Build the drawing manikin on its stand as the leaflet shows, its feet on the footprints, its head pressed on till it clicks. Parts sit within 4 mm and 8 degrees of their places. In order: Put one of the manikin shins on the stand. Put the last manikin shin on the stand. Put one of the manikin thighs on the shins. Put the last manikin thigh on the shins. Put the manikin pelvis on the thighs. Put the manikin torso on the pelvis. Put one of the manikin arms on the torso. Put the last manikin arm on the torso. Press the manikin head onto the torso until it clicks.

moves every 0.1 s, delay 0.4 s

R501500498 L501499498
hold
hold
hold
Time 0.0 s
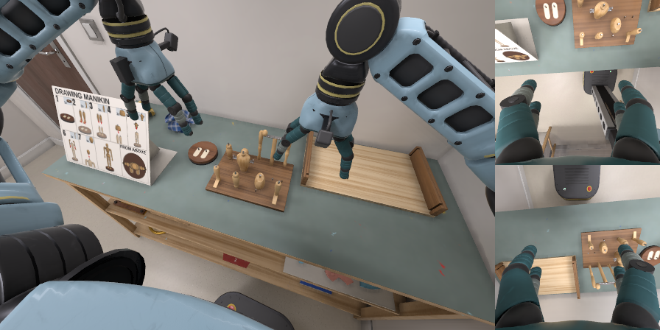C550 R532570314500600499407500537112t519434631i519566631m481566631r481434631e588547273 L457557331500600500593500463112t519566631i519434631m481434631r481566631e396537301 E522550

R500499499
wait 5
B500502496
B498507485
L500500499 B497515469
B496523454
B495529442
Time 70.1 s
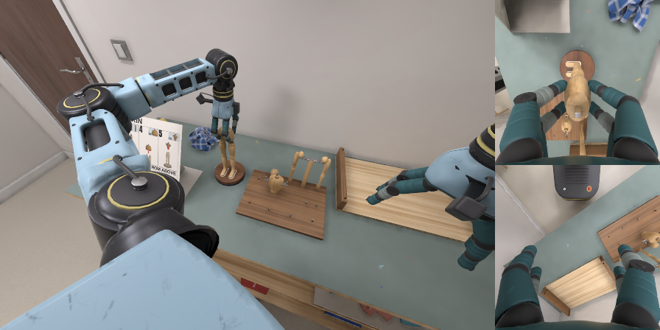C546 R570568287500600499438500579112t519434631i519566631m481566631r481434631e597546224 L481597383496600502533499594027t519521630i519479630m481478630r481522631e424550334 E552546

L500503498i501516494m501515495r501483494
L500503498i501516494m501515495r501483494
L500503498i501516494m501515495r501483494
L499503498i501516494m501515495r501483494
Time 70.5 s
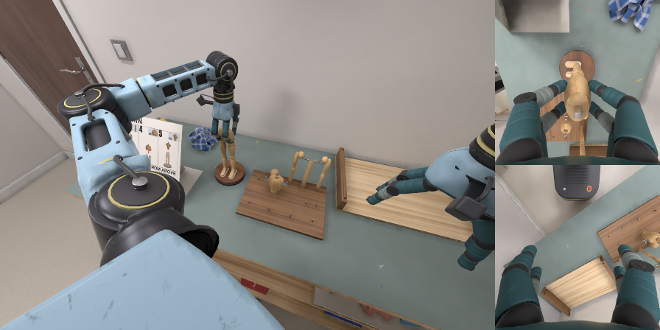C546 R570568287500600499438500579112t519434631i519566631m481566631r481434631e597546223 L481598384496600502533500594027t519521630i519479630m481478630r481522631e424550334 E552546

L499503499i501516494m501515495r501483494
Li501516494m501515495r501483494
L500499499t499489497i501519493m501517494r501481493
Lt499487496i501521492m501520493r501478492
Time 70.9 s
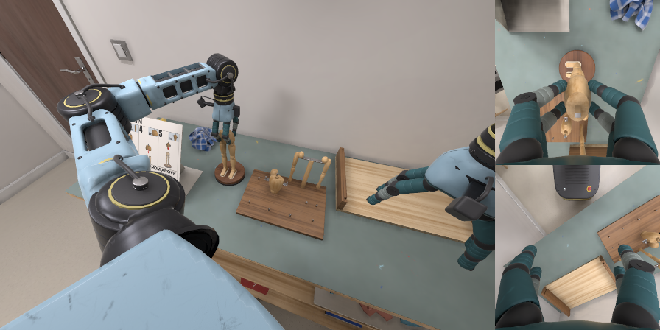C546 R570568287500600499438500579112t519434631i519566631m481566631r481434631e597546224 L481599383496600502533499594027t519521630i519479630m481478630r481522631e424550334 E552546

Li501521492m501520493r501478492
Li501521492m501520493r501479492
Li501521491m501520492r501479491
Li501521491m501520492r501479491
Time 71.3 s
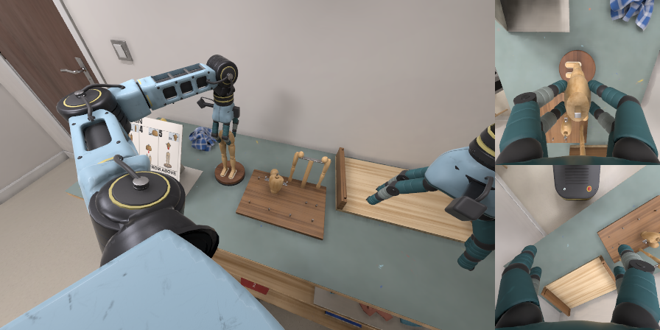C546 R570568287500600499438500579112t519434631i519566631m481566631r481434631e597546224 L481600384496600502533499594026t519521630i519479630m481479630r481522631e424550334 E552546

Lt499488496i501520492m501519493r501480492
Lt500494498i501510497m501509497r501490497
Lt500501500i500499500m500499500r500501500
Lt500502500i500498500m500498500r500502500
Lt500504500i500496500m500496500r500504500
Lt500509500i500492500m500492500r500509500
Lt500509500i500491500m500491500
Lt500506500i500494500m500494500
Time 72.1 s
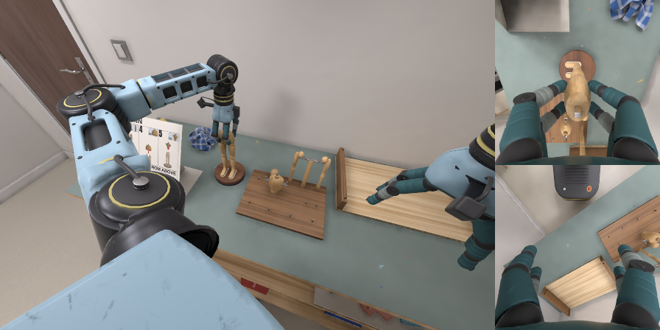C546 R570568287500600499438500579112t519434631i519566631m481566631r481434631e597546224 L481600383496600502533499594027t519522630i519478630m481478630r481522631e424550334 E552546

Lt500502501
Li500499501
hold
L500497499
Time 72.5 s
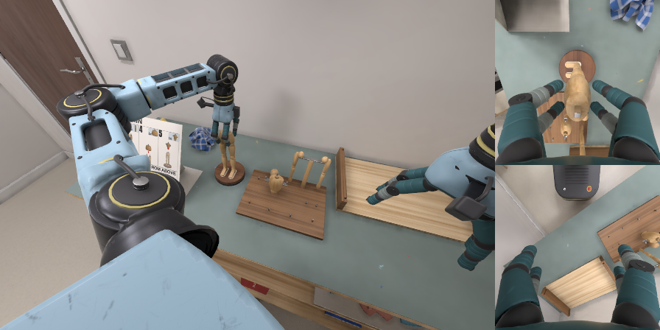C546 R570568287500600499438500579112t519434631i519566631m481566631r481434631e597546224 L481600383496600502533500594043t519530630i519471630m481470631r481530631e424550334 E552546

L500495499
L500489499m500500501
L500483499
L503476497
L508471494500500499500
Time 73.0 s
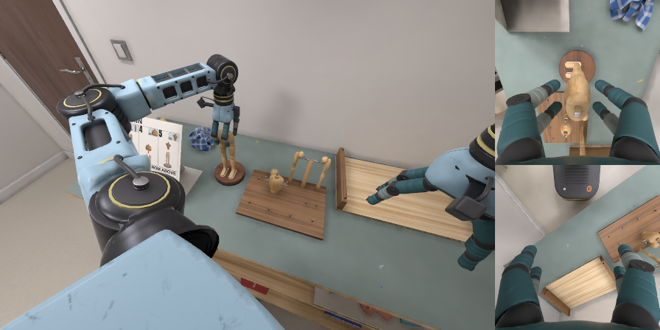C546 R570568287500600499438500579112t519434631i519566631m481566631r481434631e597546224 L481599384496600502533499594048t519532631i519468631m481468630r481532631e424550334 E552546

L518476487
L529487480
L538500475499500499500
L543509473
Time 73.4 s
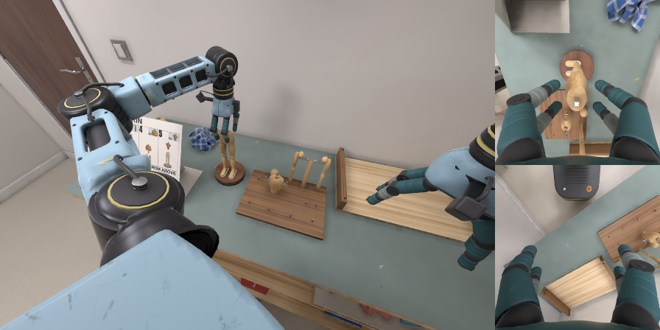C546 R570568287500600499438500579112t519434631i519566631m481566631r481434631e597546224 L482594383497600502533499594048t519532631i519468631m481468631r481532631e425550334 E552546

L544514473
L544515473499500498500
L544515473
L544515472
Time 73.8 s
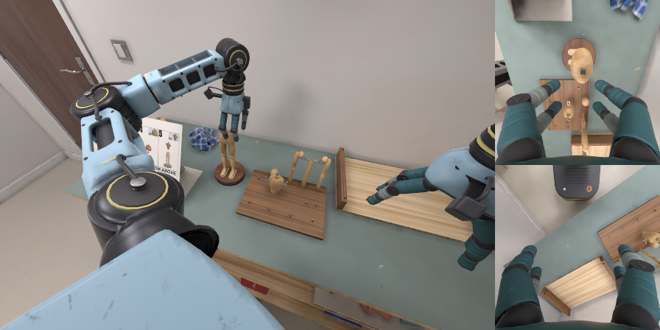C546 R570568287500600499438500579112t519434631i519566631m481566631r481434631e597546224 L491590378497600502533499594048t519532631i519468631m481468631r481532631e428551337 E552546

L544515472
L544517473500500498500
L540523477
L535531480
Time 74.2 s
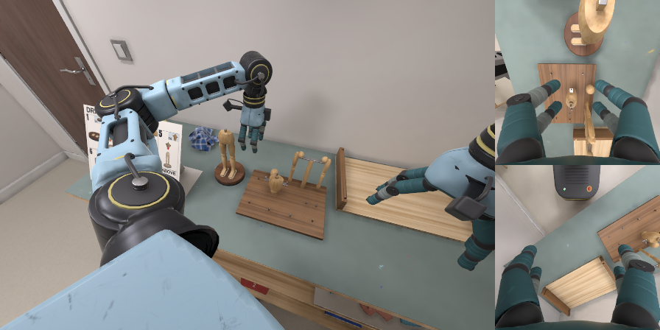C546 R570568287500600499438500579112t519434631i519566631m481566631r481434631e597546224 L506595369499600501533500594048t519532631i519468631m481468631r481532631e435553341 E552546

L526540485e520511505
L517546490
L508547494
L503545497
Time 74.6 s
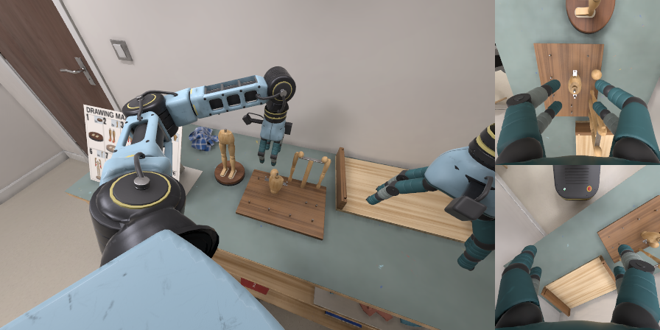C546 R569568287500600499438500579112t519434631i519566631m481566631r481434631e597546224 L520602361500600501533499594048t519532631i519468631m481468631r481532631e445557345 E552546

L500539498
L499532498500500500500
L499523498
L499516498
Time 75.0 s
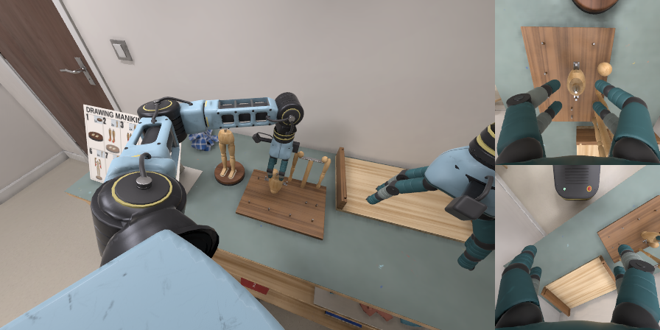C546 R569568287500600499438500579112t519434631i519566631m481566631r481434631e597546224 L526617358500600500533500595048t519532631i519468631m481468631r481532631e450561346 E552546

L499509498
hold
hold
hold
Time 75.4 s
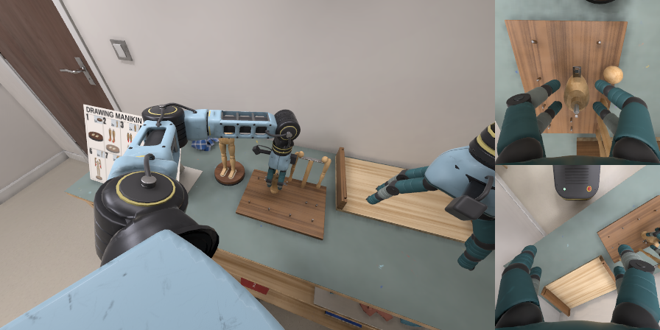C546 R569568287500600499438500579112t519434631i519566631m481566631r481434631e597546224 L526627358500600500533500595048t519532631i519468631m481468631r481532631e451564346 E552546

Lt500493500i500508500m500508500r500493501
Lt500488500i500512500m500512500r500488501
Lt500488500i500513500m500513500r500488500
Lt500498499i500503499m500503499r500497499
Lt500494498i500510497m500510497r500491497
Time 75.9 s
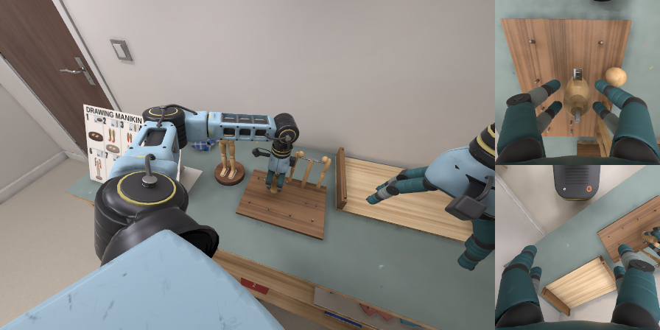C546 R569568287500600499438500579112t519434631i519566631m481566631r481434631e597546224 L526629358500600500533500595048t519532631i519468631m481468631r481532631e451565346 E552546

Lt500489496i500517494m500517494r500483494
Lt500485495i500522491m500522491r500478491
L500499499r500480492
hold
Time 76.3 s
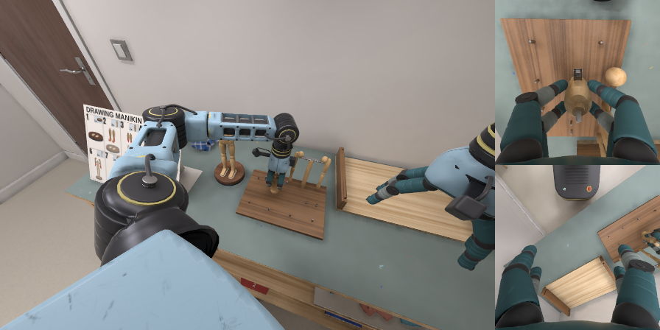C546 R569568287500600499438500579112t519434631i519566631m481566631r481434631e597546224 L526629358500600500533500595027t519522631i519478631m481479631r481522631e450565346 E552546

hold
R500499498
R500495498e500495500 L500495499e501495500
R500488498e500488500 L500487499e501488500
R500479498e500479501 L500478499e501479500
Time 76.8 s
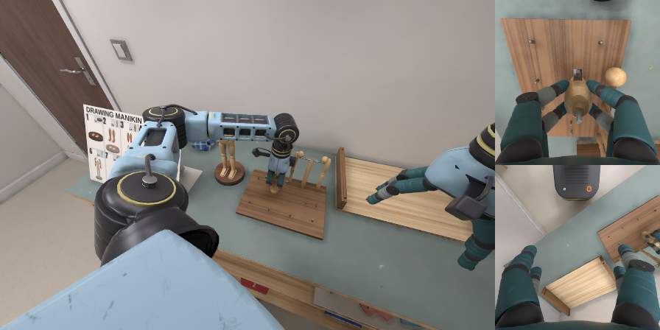C546 R569568287500600499438500579112t519434631i519566631m481566631r481434631e597546224 L526629358500600500533500595021t519519630i519481630m481482630r481519630e451565346 E552546

R499471498e499473501 L500470498e501473500
R499464498e498468502 L499463498e500470500
R499466499e499468502 L499465498t499486495i500522490m500522490r500478491e500470500
R500467499e499469501 L499466499i500523490m500523490r500477490e501470500
R500470498e500470501 L500469499e502471500
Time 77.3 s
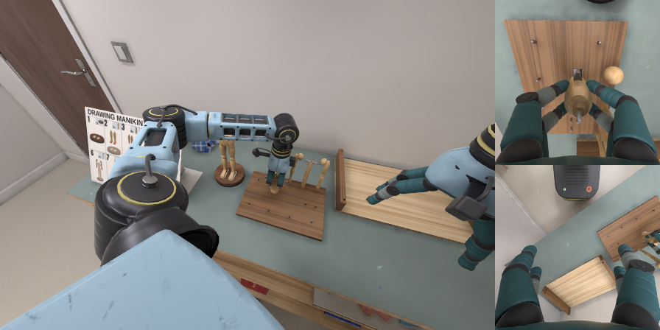C546 R569567285500600499438500578112t519434631i519566631m481566631r481434631e596544222 L524627356500600500532500595021t519519630i519481630m481482630r481519630e449563343 E552546

R500470498e500470500 L500469499e502471500
R500470498e500471500 L500470498e502471500
R500472498e500472500 L500472498e501471500
R500477498e501475500 L500477499e502473500
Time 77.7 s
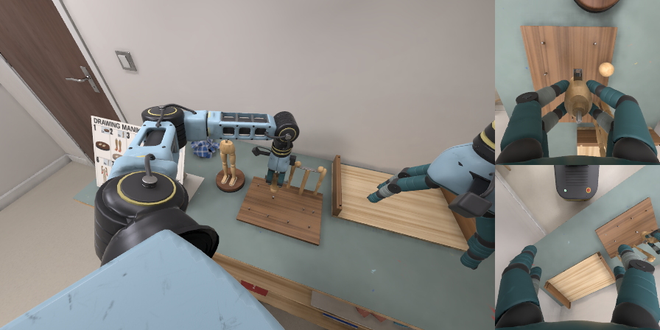C546 R566565288500600499438500579112t519434631i519566631m481566631r481434631e594543225 L522625358500600500532500595021t519519630i519482630m481482630r481519630e447562346 E552546

R500486498 L500485499
hold
hold
hold
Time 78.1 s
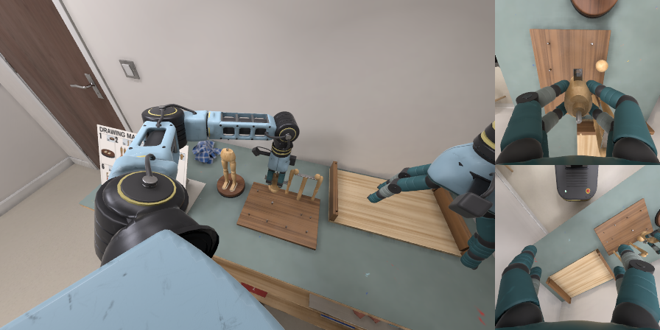C545 R569563286500600499438500578112t519434631i519566631m481566631r481434631e596541223 L524624356500600500532500595021t519519630i519482630m481482630r481519630e449561344 E552546

L499495499
L497490500
L494481502
R499499498 L492473503
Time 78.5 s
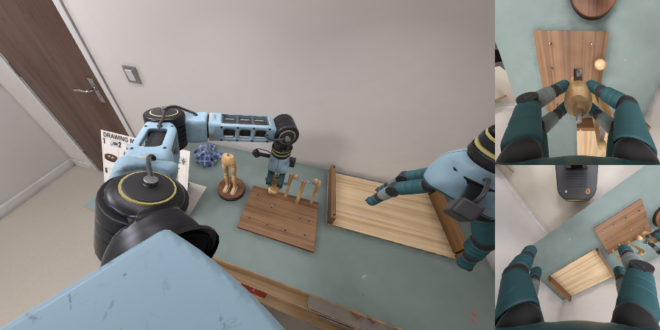C547 R569571283500600499439500579112t519434631i519566631m481566631r481434631e596549220 L525632354500600500533500594021t519519630i519482630m481482630r481519630e450568342 E552546

L490464505
L487458506
L484454509
L481454512
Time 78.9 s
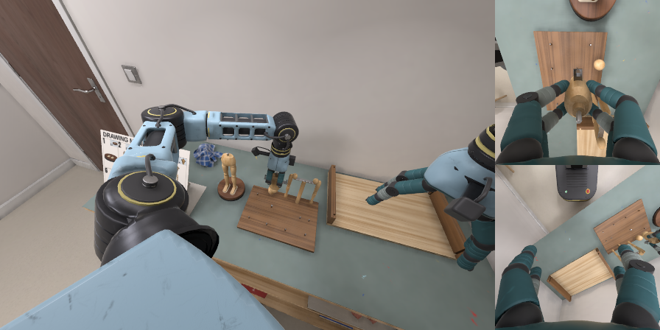C547 R569571283500600499439500579112t519434631i519566631m481566631r481434631e596548219 L525630354500600500533500594021t519519630i519482630m481482630r481519630e449567342 E552546

L476458515500501500500
L470464517
L464473520
L460480523
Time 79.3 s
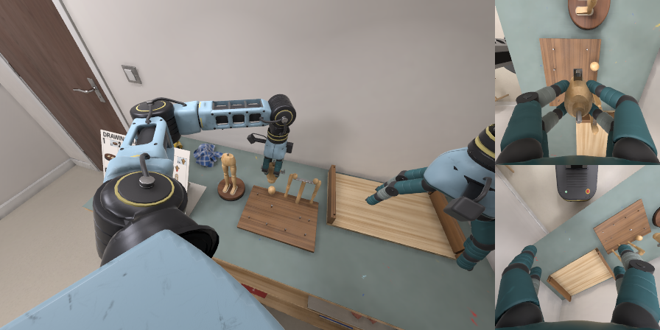C547 R569571283500600499439500579112t519434631i519566631m481566631r481434631e596548220 L521617357500600501533499594021t519519630i519482630m481482630r481519630e446563341 E552546

L458487524
L459492524
L462495521500500501500
L467496518
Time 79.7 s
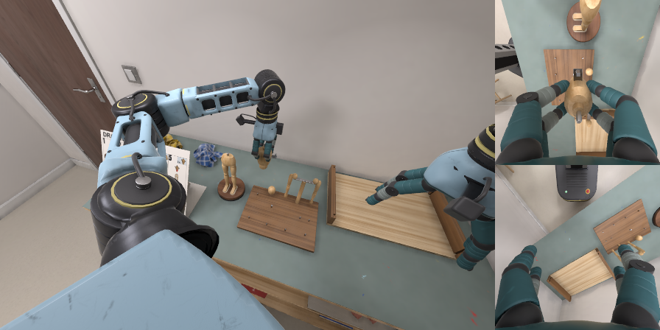C547 R569571283500600499439500579112t519434631i519566631m481566631r481434631e596548220 L512605363501600501534499594021t519519630i519482630m481482630r481519630e439558339 E552546

L475496513
L483496509
L490497504
hold
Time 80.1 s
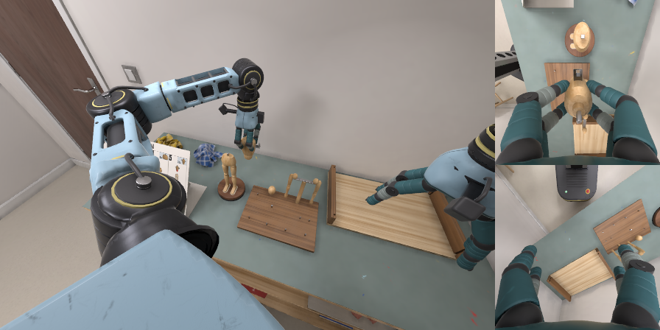C547 R569571283500600499439500579112t519434631i519566631m481566631r481434631e596549219 L499602371501600500534500594021t519519630i519482630m481482630r481519630e431555335 E552546

hold
hold
hold
L498499499501501500500
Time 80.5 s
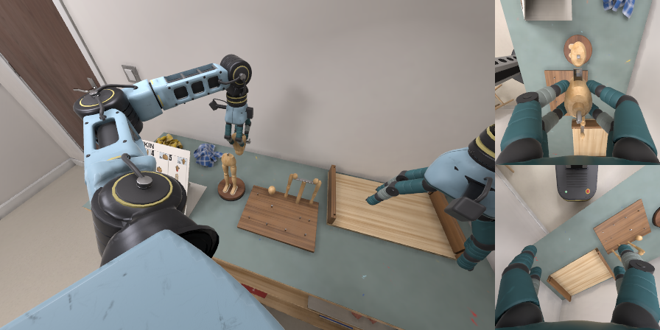C547 R569571283500600499439500579112t519434631i519566631m481566631r481434631e596549219 L492601375500600500534500594021t519519630i519482630m481482630r481519630e428553333 E552546

L496499500
L492499502501502500500
L488499503
L484499505
L482500505501501500500
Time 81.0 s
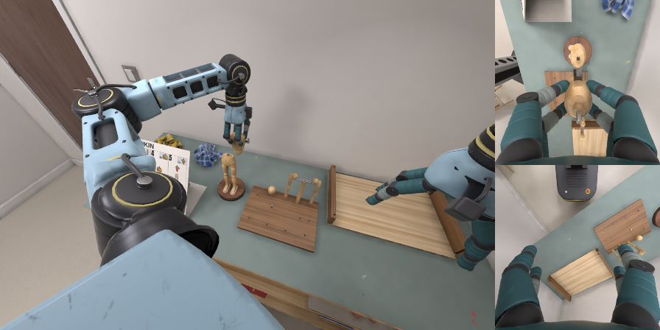C547 R569571283500600499439500579112t519434631i519566631m481566631r481434631e596549219 L491601376500600501534500594021t519519630i519482630m481482630r481519630e428553333 E552546

L482501505
L483502504501502500500
L486503503
L489503502
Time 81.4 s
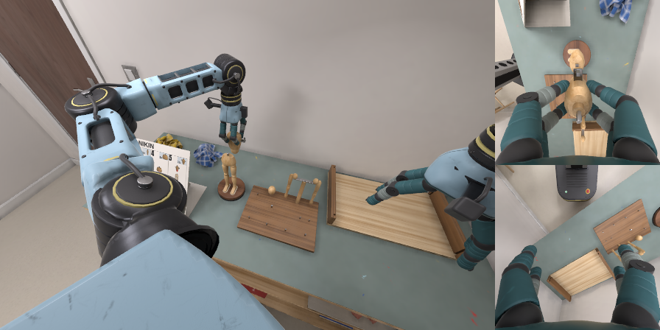C547 R569571283500600499439500579112t519434631i519566631m481566631r481434631e596548219 L487601377500600501536499593021t519519630i519482630m481482630r481519630e426552332 E552546

hold
L497502499
hold
hold
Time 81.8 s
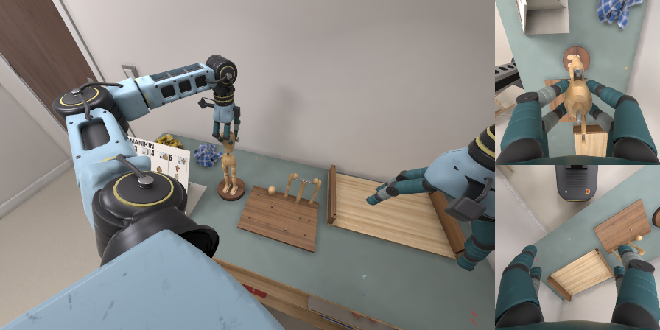C547 R569571283500600499439500579112t519434631i519566631m481566631r481434631e596549219 L482602379500600502537498593021t519519630i519482630m481482630r481519630e423551330 E552546

hold
hold
hold
L500499498
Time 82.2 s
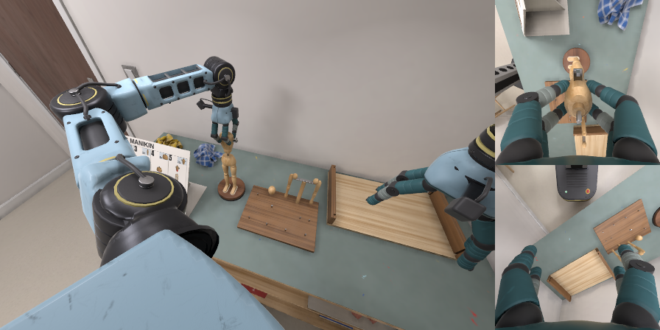C547 R569571283500600499439500579112t519434631i519566631m481566631r481434631e596549219 L481603380500600502537498593021t519519630i519482630m481482630r481519630e423551329 E552546

L500500498
L500502498
L499503498
L499503498
L499503498
L500503498
L500503498
L500503498
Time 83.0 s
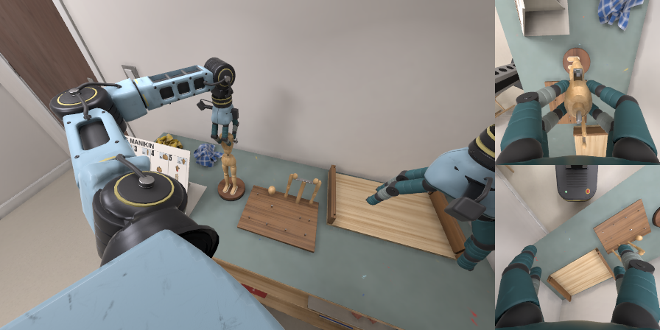C547 R569571283500600499439500579112t519434631i519566631m481566631r481434631e596549219 L481604380500600502537498593021t519519630i519482630m481482630r481519630e423551329 E552546

L500503498
L500503498
L500503498
L500503498
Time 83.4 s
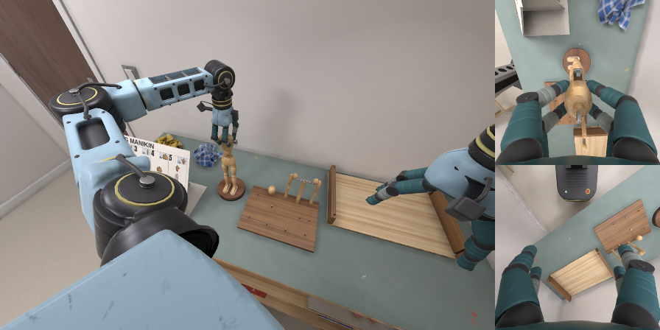C547 R569571283500600499439500579112t519434631i519566631m481566631r481434631e596549219 L481605380500600502537498593021t519519630i519482630m481482630r481519630e423551329 E552546

L500503499
L500503499
L500502499
hold
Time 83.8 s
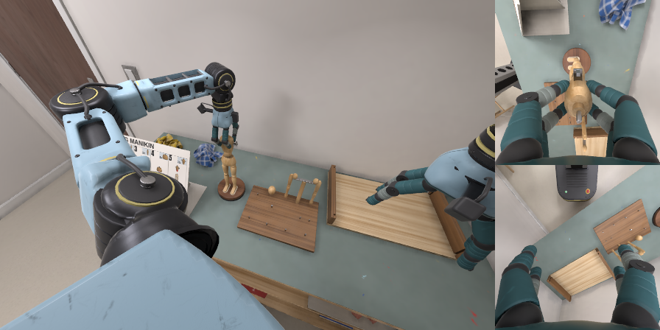C547 R569571283500600499439500579112t519434631i519566631m481566631r481434631e596549219 L481607380500600502537498593021t519519630i519482630m481482630r481519630e423551329 E552546

hold
L499500498t500489496i500517493m500517493r500483493
Lt500496499i500506498m500506498r500494498
Lt500501500i500499500m500499500r500501500
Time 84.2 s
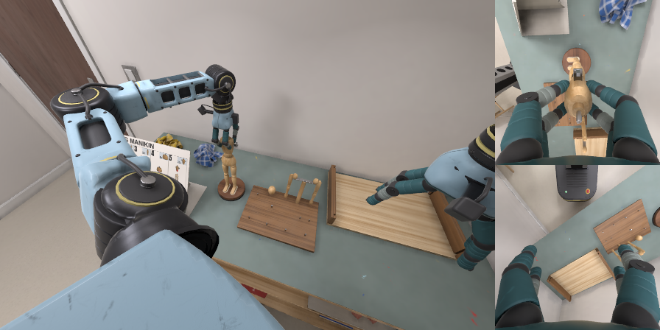C547 R569571283500600499439500579112t519434631i519566631m481566631r481434631e596549219 L481608380500600502537498593021t519519630i519482630m481482630r481519630e423551329 E552546

Lt500503500i500497500m500497500r500503500
Lt500505500i500495500m500495500r500505500
Lt499510500i500489500m500489500r500510500
Lt499509501m500489501r500509501
Lt500505501i500494501m500493501r500506501
hold
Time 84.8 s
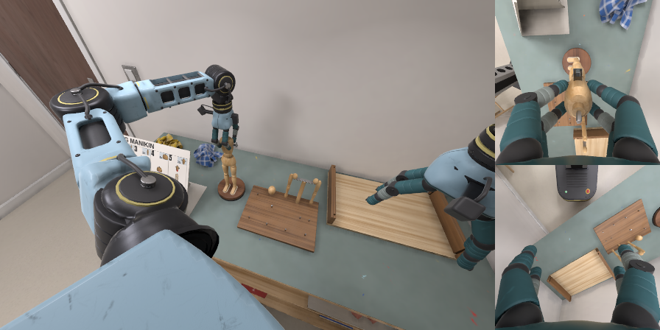C547 R569571283500600499439500579112t519434631i519566631m481566631r481434631e596549220 L481608380500600502537498593026t519522630i519479630m481479630r481522630e422551329 E552546

hold
hold
L500497499
L500493499m500501500
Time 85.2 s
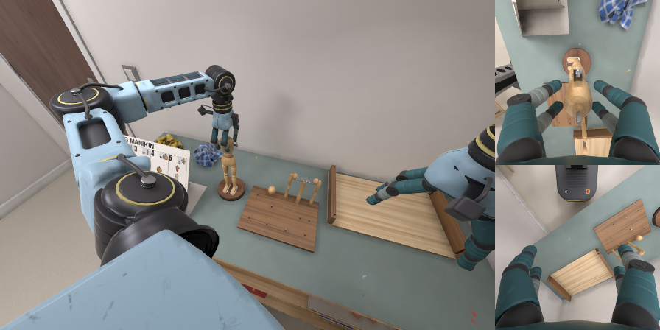C547 R569571283500600499439500579112t519434631i519566631m481566631r481434631e596548219 L481608379500600502537498593045t519530631i519469631m481469631r481530631e423551329 E552546

L500486498e500504500
L501480497
L508476494500499499500
L517475492
L530482488500499500500
L540491485
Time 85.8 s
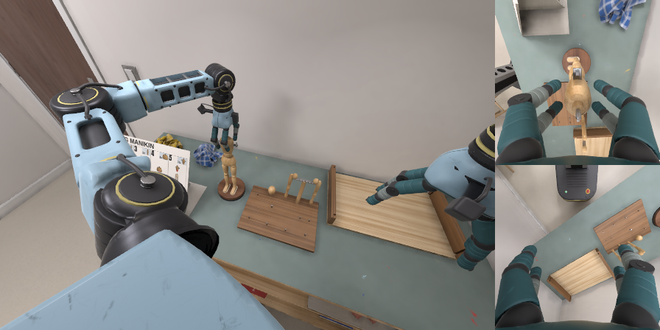C547 R569571283500600499439500579112t519434631i519566631m481566631r481434631e596549219 L481607380500600502537498593045t519530631i519469631m481469631r481531631e423551329 E552546

L548499483499499500500
L551505482499498500500e532511520
L551511484
L550517486500498500500
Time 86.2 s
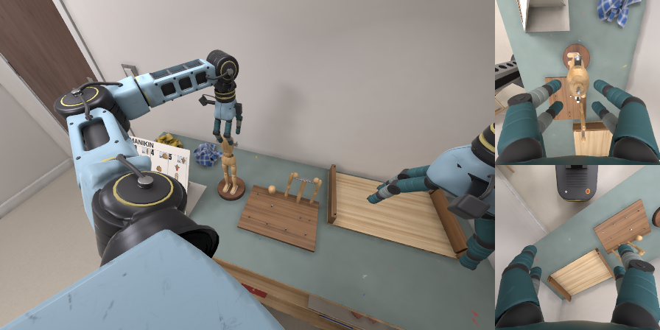C546 R568565287500600499438500578112t519434631i519566631m481566631r481434631e596543224 L483593381501600502535498594045t519530631i519469631m481470631r481531631e423546333 E552546

L549522488e537514516
L549523489500498499500
L548523490
L547523490
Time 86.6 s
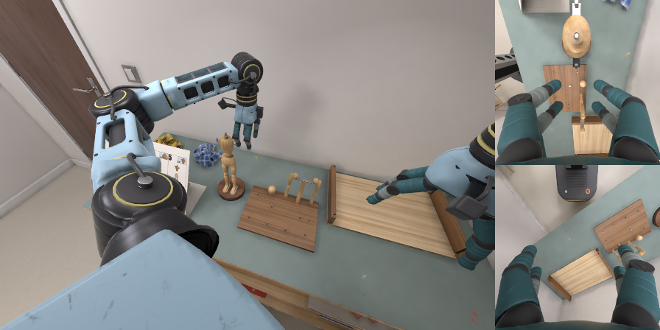C547 R569570283500600499439500579112t519434631i519566631m481566631r481434631e596548220 L502600373500600501535499594045t519530631i519469631m481470631r481531631e434556337 E552546

L547524489500500500500
L547525488
L545529488
L539534490
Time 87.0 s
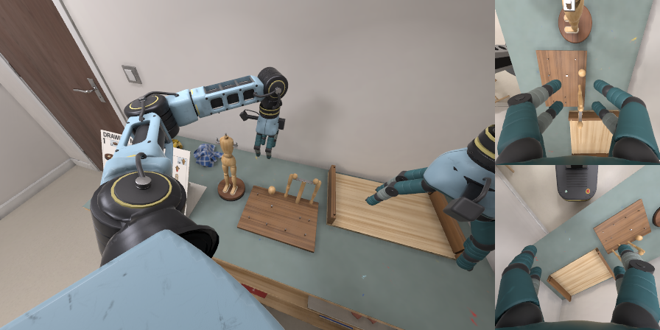C547 R569571283500600499439500579112t519434631i519566631m481566631r481434631e596549219 L518608369500600501533499594045t519530631i519469631m481470631r481531631e447561342 E552546

L527538493
L514539495
L504535497
L499530498
